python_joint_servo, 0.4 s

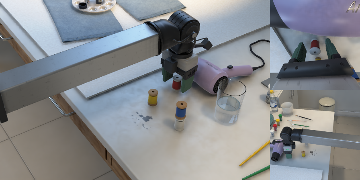R joints -89 92 324 389 0 -92 169, -34 1255 30, 0 0 -100, 98 18 0, 60. Camera 687 587 793, -63 45 -64, 57 82 2
arm.servo_j([-1.550, 1.600, 0.324, 0.389, -0.003, -1.599, 2.941])
arm.gripper.move(0.060)

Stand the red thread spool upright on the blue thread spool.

arm.servo_j([-1.550, 1.599, 0.324, 0.389, -0.005, -1.600, 2.950])
arm.gripper.move(0.000)
